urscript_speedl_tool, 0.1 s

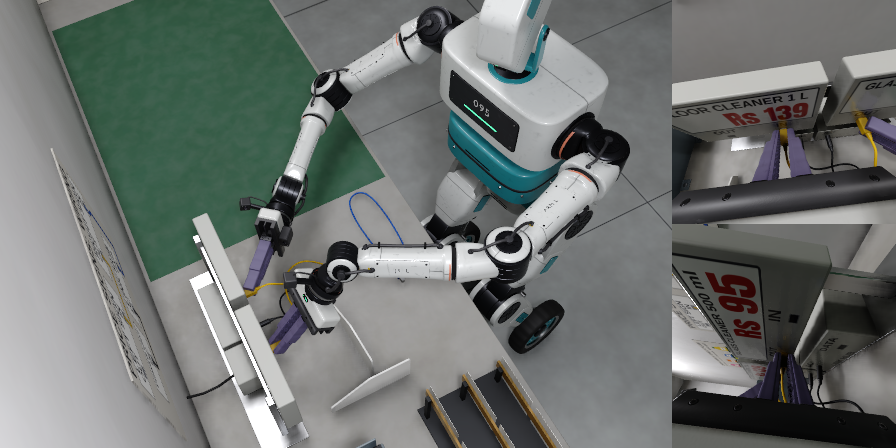R -294 1404 725, -28 0 -96, 1 100 0, 12. L -227 1393 587, -57 77 -29, -45 1 89, 14. Base. Camera 1522, -7 85 53, 100 8 0

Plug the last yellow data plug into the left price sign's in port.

speedl(in_tool([0.000, 0.000, 0.000, 0.00, 0.00, 0.00]), a=5) # right
rq_move(254) # right
speedl(in_tool([-0.004, 0.005, -0.003, 0.00, 0.00, 0.00]), a=5) # left
rq_move(255) # left
set_base([0.000, 0.000, 0.00])
